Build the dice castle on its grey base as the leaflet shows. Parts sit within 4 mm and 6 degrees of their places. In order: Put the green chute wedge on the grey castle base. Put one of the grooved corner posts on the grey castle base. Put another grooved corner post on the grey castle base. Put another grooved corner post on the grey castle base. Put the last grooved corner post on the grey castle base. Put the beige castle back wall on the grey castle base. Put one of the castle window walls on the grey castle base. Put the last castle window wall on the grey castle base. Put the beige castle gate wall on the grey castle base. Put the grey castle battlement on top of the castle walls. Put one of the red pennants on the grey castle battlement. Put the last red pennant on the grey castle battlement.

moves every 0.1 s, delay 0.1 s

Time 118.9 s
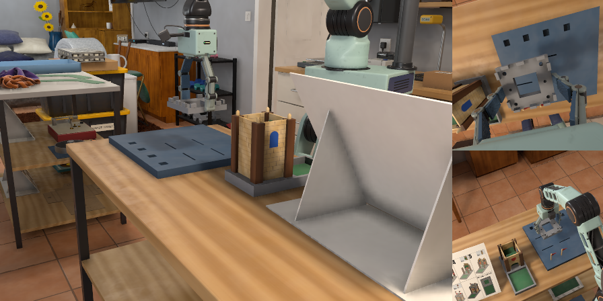C516 R482551531499600501443498582111e546430568

R534484461
R534484462499501500500
R533484462499501499500
R533483461500501499500
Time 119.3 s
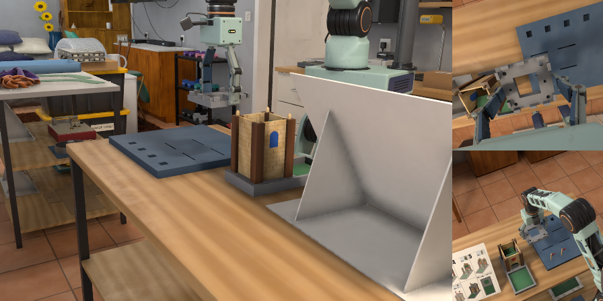C516 R497544514498600501445498583111e556426563

R533484461500501500500
R532488462500501500500
R530493465
R525503471499501499500
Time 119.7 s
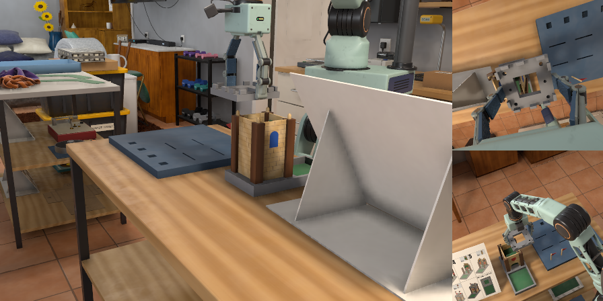C516 R512538498499600501446498584111e563426559

R518511478499501500500
R511515488
R504514495e502505492
R500508499
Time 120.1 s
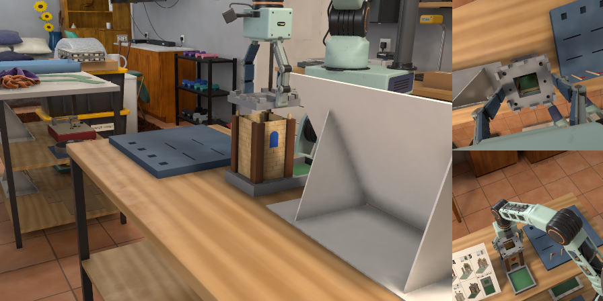C516 R520541489499600501447498585111e566429554

R500503500
hold
hold
hold
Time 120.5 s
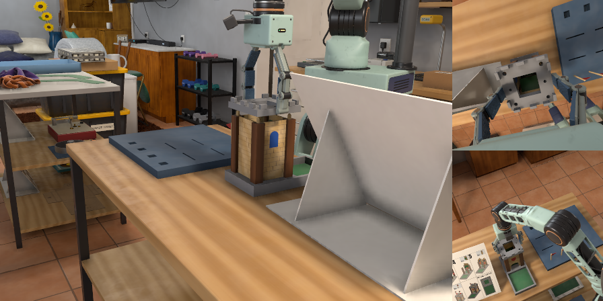C516 R521544488499600501447499585111e566430552

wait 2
R500501500
R500503500
R500505500
R500505500
R500505500
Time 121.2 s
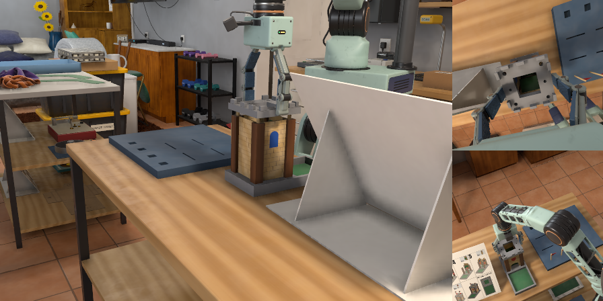C516 R521545488499600501447499585111e566430552

R500505500
R500505500
R500504500
R500503500
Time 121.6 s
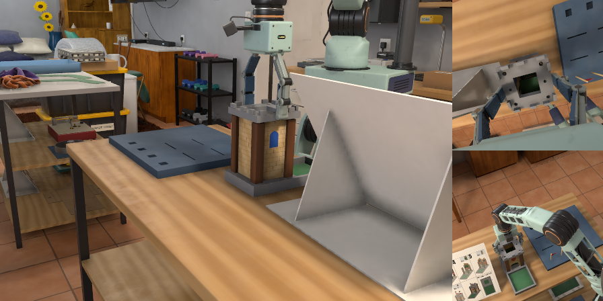C516 R521547488499600501447499585111e565431551

hold
hold
R500501500500500500517
hold
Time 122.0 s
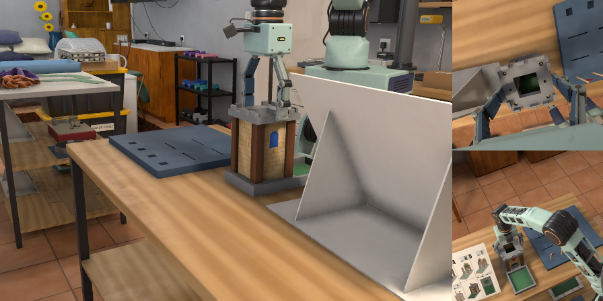C516 R521548488499600501447499585111e565431551

hold
hold
hold
hold
R501489500
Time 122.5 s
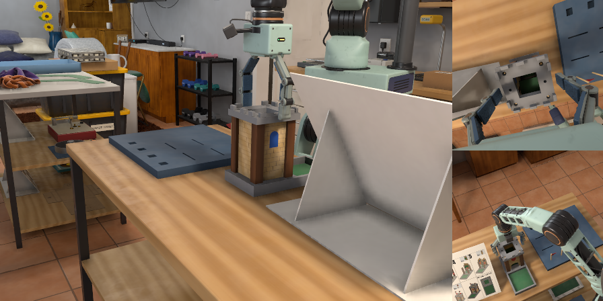C516 R521548488499600501447499585128e565431551

R501476501500500500460
R499465505500497500460
R498461510501493500460
R496472517501488499460
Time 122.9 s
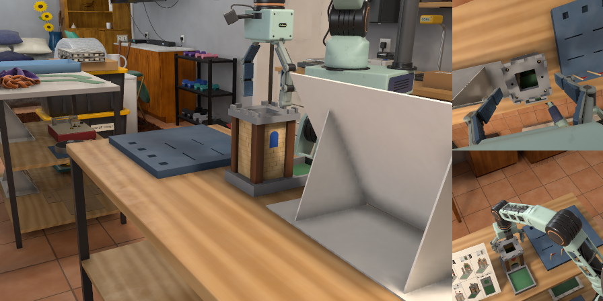C516 R521541488499600501446499584125e567428554

R494487524500484499460
R493499528500482499460
R494504528500481500460
R493508527500481500460
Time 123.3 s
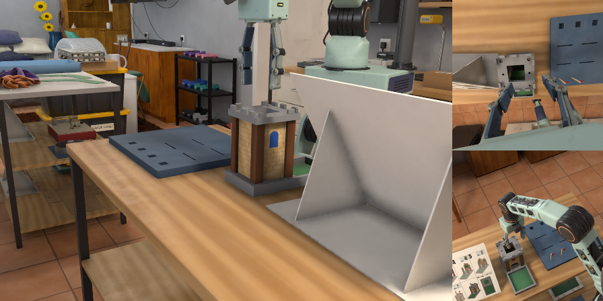C516 R518532498499600501428499570066e567422563

R493510526500481500470
R492511526500482500500
R493511527500482500500
R494511527500482500500
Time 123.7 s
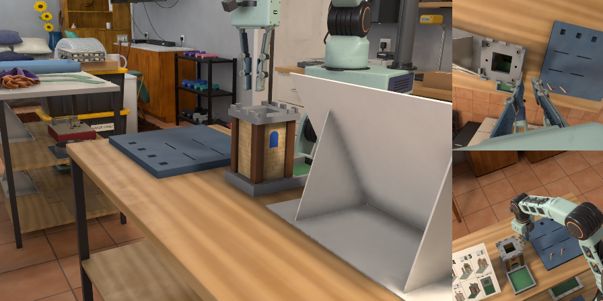C516 R515536510499600500412499547022e565420569

R494512527500481500500
R494512526500481500500
R493512526500481500500
R493512527500482500500
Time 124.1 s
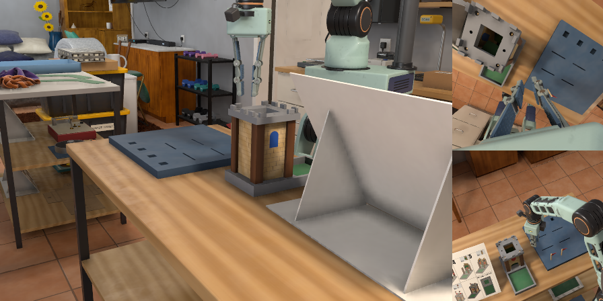C516 R513541521499600499402499520022e563418574

R494513528500482500500
R494513527500481500500
R493512527500481500500
R493513527500482500500
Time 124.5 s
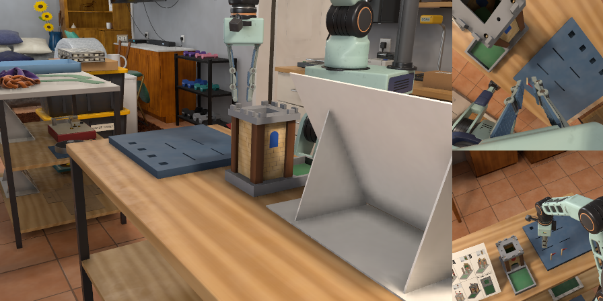C516 R510546533499600499400499492022e560417579

R493514526500482500500
R494515526500481500500
R495515526500482500500
R495516525500483500500
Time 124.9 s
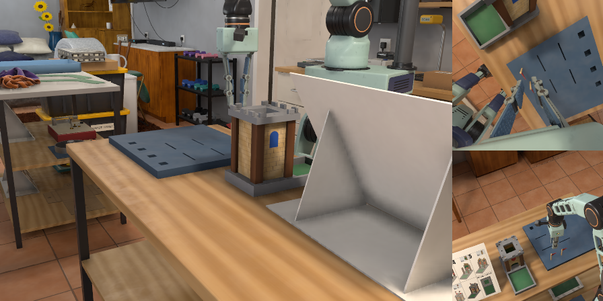C516 R507551543500600498405499468022e556418583

R495517521500485501500
R497517515500490501500
R498515508500495500500
R499510503
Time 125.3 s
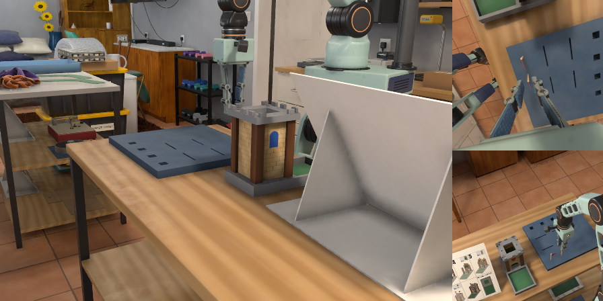C516 R505559553500600498416499446022e551420586

hold
hold
hold
hold
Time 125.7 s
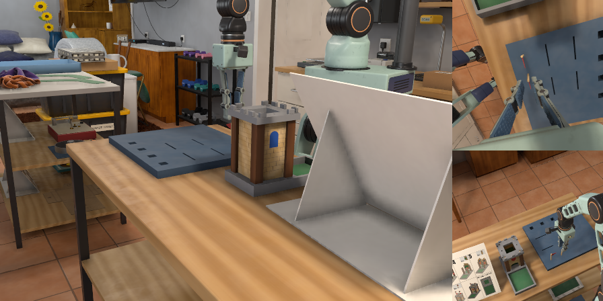C516 R505562555500600498417499444022e549421586

R500508500
R500516499
R500523500500501500500
R500525500
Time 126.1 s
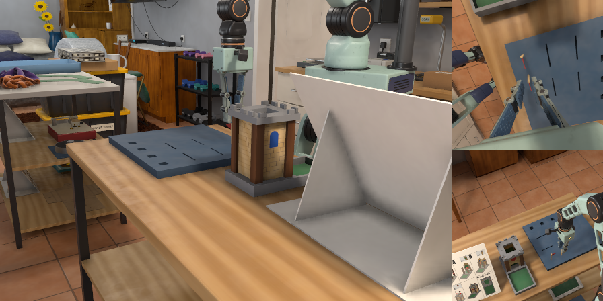C516 R505564555500600498417499444022e547422584

R501522500
R500516500
R500508500
R500503500
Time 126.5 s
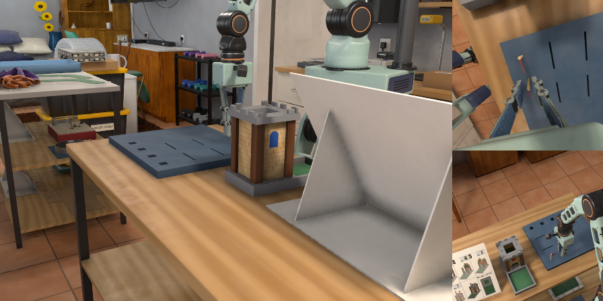C516 R505575555500600498417499445022e541427581

hold
hold
R500500500500500500478
hold
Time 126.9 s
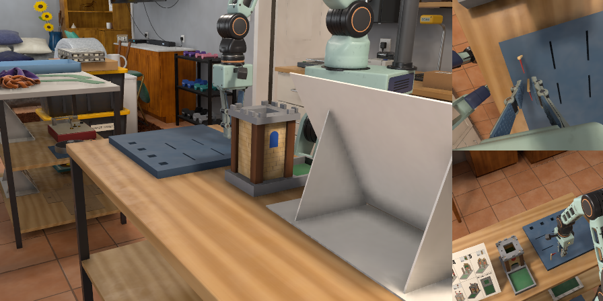C516 R505576555500600498417499445022e541427581

hold
hold
hold
hold
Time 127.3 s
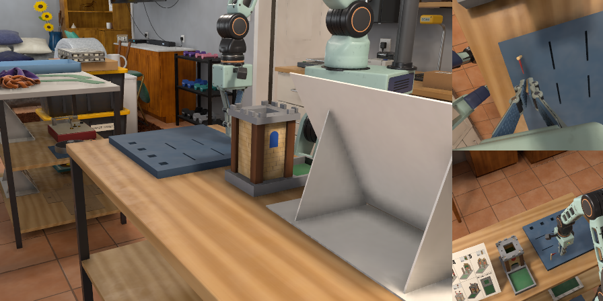C516 R505576554500600498417499445005e541427581

hold
hold
R501488500
R501476500
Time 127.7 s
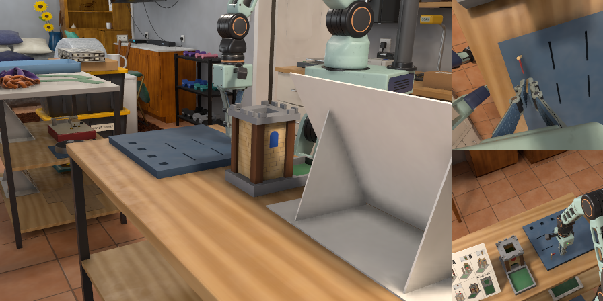C516 R505575554500600498417499445004e541427581

R501463500
R500455499
R499450499
R499447498
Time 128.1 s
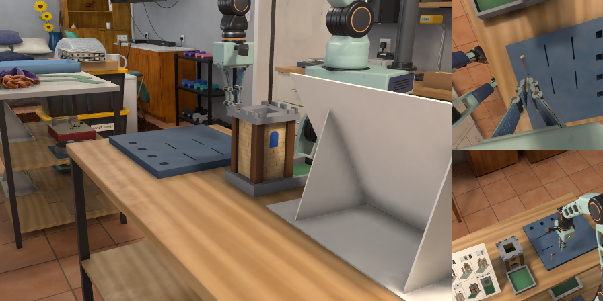C516 R505558554500600498417498445004e550420586

R500447492
R503451484
R507459473
R510467463
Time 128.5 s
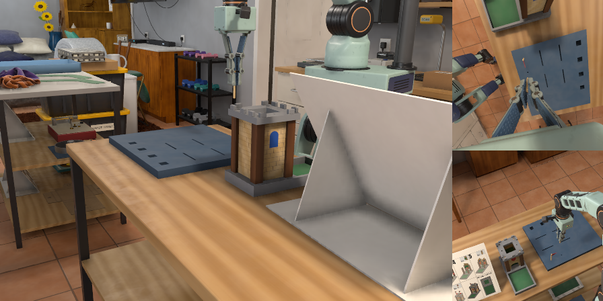C516 R506536550500600498416498445004e563413591

R512479454501500500500
R513488449
R514494447500501500500
R514497449
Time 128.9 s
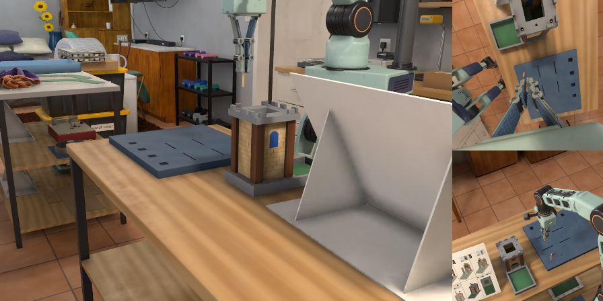C516 R512528530500600499416499445004e565414587

R514498450
R514497448
R514497448
R515497448500501501500
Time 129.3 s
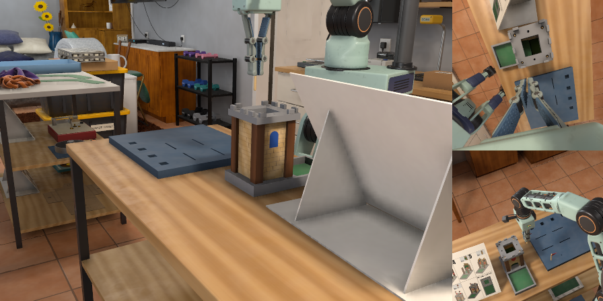C516 R517527511500600499416499446004e561418577

R515499451
R513502455
R511506462
R509509470e500513478
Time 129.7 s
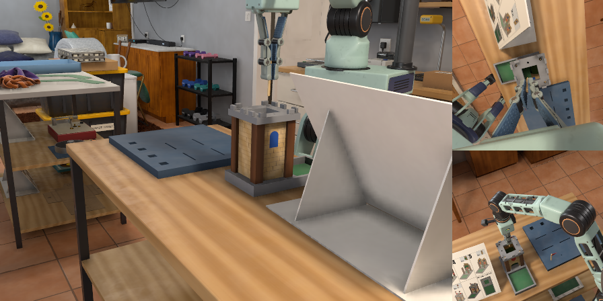C516 R525527488499600500415499447004e559425564

R505513481
R502514492
R500509498
hold
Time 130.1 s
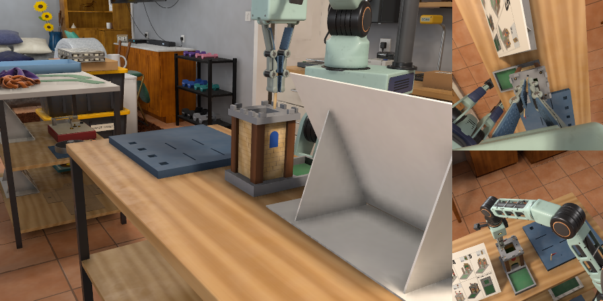C516 R527532481499600500415499447004e559429557

R500500500
hold
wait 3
R500501499499501500500
R501504498499503499500
